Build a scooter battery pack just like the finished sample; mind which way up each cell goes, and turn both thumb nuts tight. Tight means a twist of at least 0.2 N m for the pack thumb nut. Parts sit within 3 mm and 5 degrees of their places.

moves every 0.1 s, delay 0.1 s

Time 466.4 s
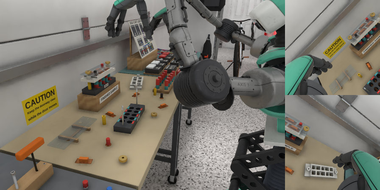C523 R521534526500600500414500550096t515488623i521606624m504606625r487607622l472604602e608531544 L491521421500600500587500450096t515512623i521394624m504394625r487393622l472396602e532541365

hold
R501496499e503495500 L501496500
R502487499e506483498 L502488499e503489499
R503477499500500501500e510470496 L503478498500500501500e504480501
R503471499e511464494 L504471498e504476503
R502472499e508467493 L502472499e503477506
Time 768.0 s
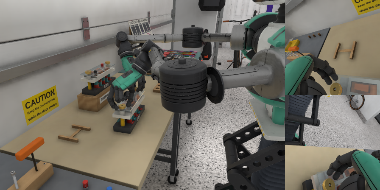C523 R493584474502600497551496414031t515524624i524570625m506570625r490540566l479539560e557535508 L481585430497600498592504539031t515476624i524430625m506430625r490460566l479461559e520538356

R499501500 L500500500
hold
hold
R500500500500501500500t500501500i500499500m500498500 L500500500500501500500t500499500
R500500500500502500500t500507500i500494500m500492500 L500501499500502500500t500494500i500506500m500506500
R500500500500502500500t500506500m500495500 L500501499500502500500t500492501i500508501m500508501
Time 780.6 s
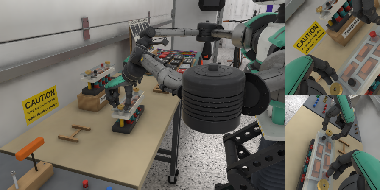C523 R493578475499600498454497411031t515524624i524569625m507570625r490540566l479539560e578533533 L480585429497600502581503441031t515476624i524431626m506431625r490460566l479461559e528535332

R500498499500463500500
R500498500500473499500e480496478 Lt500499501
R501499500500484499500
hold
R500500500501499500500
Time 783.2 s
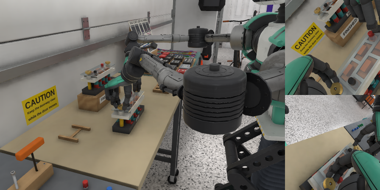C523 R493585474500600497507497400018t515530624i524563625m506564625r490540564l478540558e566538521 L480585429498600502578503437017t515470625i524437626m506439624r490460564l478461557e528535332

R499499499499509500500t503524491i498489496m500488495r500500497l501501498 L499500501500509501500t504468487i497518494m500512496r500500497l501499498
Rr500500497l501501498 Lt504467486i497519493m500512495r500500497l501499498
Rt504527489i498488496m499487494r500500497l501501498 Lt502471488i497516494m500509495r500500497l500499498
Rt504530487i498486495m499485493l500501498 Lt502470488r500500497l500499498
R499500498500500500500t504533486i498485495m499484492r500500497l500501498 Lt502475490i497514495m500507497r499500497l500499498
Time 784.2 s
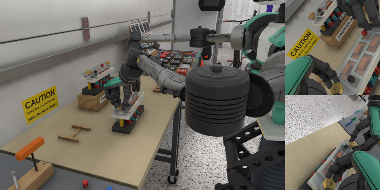C523 R493584474500600497495497400016t515531624i524562625m506562625r490541557l478542552e569538524 L480585429497600502570503428015t515469625i525437626m506440625r490459557l478458551e529535331

R499500500500512501500t504530488 L500501501500512500500t501481494i497511497m500504498r500498499
R499500500500510500500 L500501501500510500500t500482494i497512496
Rt506530488i497487495m500485493r500501499 Lt499483494i497511496m501503499
Rt507529489i497488496 Lt498483495m501502499
L501501502t498481494i497514496m501503499
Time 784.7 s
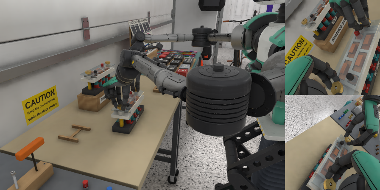C523 R493584474500600497482497402017t512531624i524561625m506564625r490543556l478542551e572538527 L479585429498600502560503420017t517470625i524436626m506440625r490457556l478458551e529535331

Rt508529489m499485494 Lt498477492i497515495m500505498
R499500500499501500500 L501501501500501500500t498476491i497516494m500507497
R499501500500505500500t508528489m499486494 L501501501500505500500i497516495
R499501500500509500500 L501501501500509500500t498476492m501506498
R499500500500511501500t507527490i498489496e508494508 L501501501500512500500t498476491
R498500501500511501500t503528489m499485494 L500501501500512500500i497516494
R498500501500508500500t503529488i498489496m499485493 L500501501t497477492
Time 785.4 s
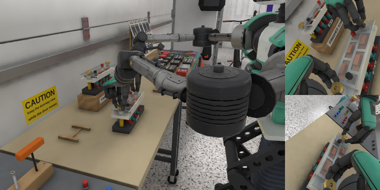C523 R493584474499600497471497404016t517531624i524559624m506564626r490543556l478541551e575536530 L480585429498600503550503413017t517469625i524436626m506439625r490457556l478458551e529536331

Lt497478493i498515495
Lt496478492
R497500501
hold
R497500501500498501500 L500501501500504500500
R497500501500494501500 L500501501500508499500t495479493
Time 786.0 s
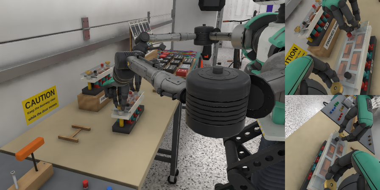C523 R493584474499600497467497406016t515531624i524559624m506564626r490543556l478541551e575536530 L480585429498600503547503412017t517469625i524436626m506439625r490457556l478458551e529536331

R497500501500490500500 L500501501500511499500
R497500501500488500500 L500501500500511500500
R498500501500490500500 L500501500500509500500
L500501500500506500500
R498500500t500529488m500485493
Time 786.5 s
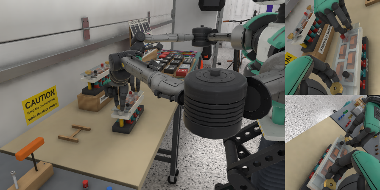C523 R493584474500600497482497402015t518532624i524560625m505563625r490543555l478542551e572537528 L480585429499600503533503406017t517470625i524437626m506439625r490457556l478458551e528537332

Ri497488495 Lt494479493i498513496m500506498
hold
hold
L500501500500505500500
Rt499530487m500484493 L500501500500509500500t493480493m500506497
L500501500500512500500t492480493e498500504
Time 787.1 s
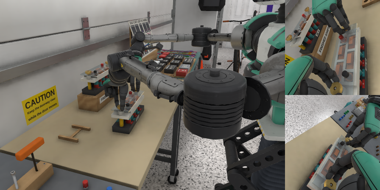C523 R493584474500600497483497402015t518532624i523560625m505563625r490543555l478542551e572537527 L480585429499600503528503404017t517470625i524436626m506439626r490457556l478458551e528537332

L500501500500511499500
L501500500500508499500t501482494i498514495
Lt507486496i498515495
L502500500t509487497i498513495m500503499
Rt498531487 Lt509487497i498513496
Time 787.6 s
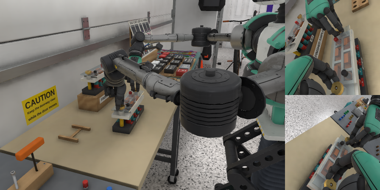C523 R493585474500600497483497402015t518532624i523560625m506563625r490543555l478542551e572537527 L479585429499600503516503401012t507466623i524437626m506442624r490457556l478458551e527537334

Lt509487497i498512496m500502500
L502500500500503500500t510488497m500501500
L502500500500507500500t510488497i498511496
Rt498530487 L502500500500510500500t510489497m500500499
L502500500500511500500
L502500500500509499500t509489497i498513496
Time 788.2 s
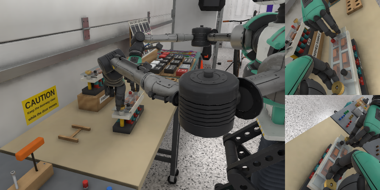C523 R493584474500600497483497402015t517531624i523560624m506563625r490543555l478542551e572537527 L479585429499600504507504400014t510467624i524436626m506441624r490457556l478458551e527538335

Rt497529488m500485494 L502500500500506499500t509484496i498516495m500502500
Lt509480494i497518494m500503499
Lt509479493
Lt509480494i498516495
Rt497522492i499492497m500488495 Lt507486496i499512497m500501500
Rt499508498i500497499m500496499 Lt502495499i500504499m500500501
R499499500t500499500i500501500m500501500 L502499500t500501500i499500500m500499500
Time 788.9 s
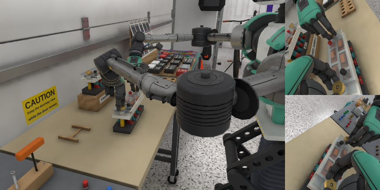C523 R493584474500600497482497402016t516531624i523560624m506564626r490543555l478542551e572537527 L479585429500600504500504400013t512467624i524435626m506443624r490457556l478458551e526539336

R499496500t500499500i499501500 L502497500t500502500i499499500m500498500
R499492500t500499500i499502500m500502500 L502493500t501502500i499499500m500497500
R500483500t499499500i500502500m500502500 L501484500t501502500i500498499m500497500
R502473502t499496500i500505500m500505500r500499502l500499501 L501475498500499500500t501505500i500495499m500493500r500501501l500501501
R507465511500505500500m500503500 L500467490500496500500t502506500i500496500m500492501r500503503l500500503
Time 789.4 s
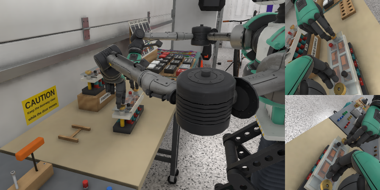C523 R492580474499600497482497402022t516528624i523563625m506567626r490543555l478541551e572536527 L479581429500600504500504400020t511471624i523433626m506439624r490457556l478458551e526538336

R512462522500511500500t499497500r500499505l501498505 L500463479499494500500t503504500i500499500r500502506l500501504e507484484
R518466532501517499500i500502501r500499504l501499504 L500465466499490500500l501502506e514483473
R522472536501520499500r500499506 L501470457499488500500r500500503e519485468
R523476538501521499500r500499505l500500504 L501474453499486500500t501500500r500500502l500501502
R522477536500520499500r500499505 L501475455499487500500r500500502l500500502
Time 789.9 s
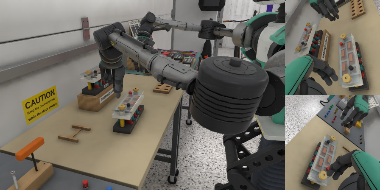C523 R500564487499600498459498409029t516525624i523568626m506569626r490541562l479540556e583530536 L480565415499600503515503401029t514475624i523431626m506432625r490460562l478460557e531531327

R518481530500516499500r500500502l500499503 L501480463499489499500m501499500r500500502
R513487522500512499500r500500501 L500486474499492499500r500500502
R507493512 L500493487r500500502
R502497504501502500500 L499497495r500500502l501501501
R500500500
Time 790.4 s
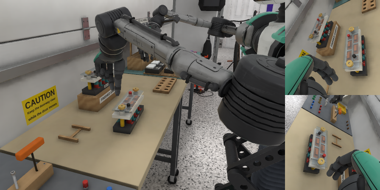C523 R507557498499600498441498419029t515525624i523568626m506569626r490540566l478539559e597527543 L480557401500600501529502404030t515476624i523431626m507431625r490460565l478460559e539529316

Re500496500
hold
L501500500
hold
hold
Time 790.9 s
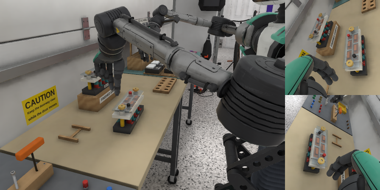C523 R507557498499600499441499419029t515525624i523568626m506569626r490540566l478539559e597526543 L480557401500600501529501404030t515476624i523431626m507431625r490460566l479461560e539529317

hold
hold
hold
hold
hold
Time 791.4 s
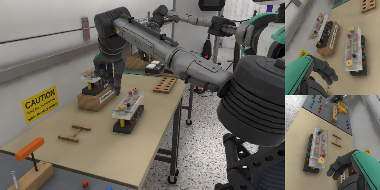C523 R507557498499600499441499419029t515525624i523568626m506569626r490540566l478539559e597526543 L480557401500600501529501404030t515476624i523431626m507431625r490460566l479461560e539529316

done
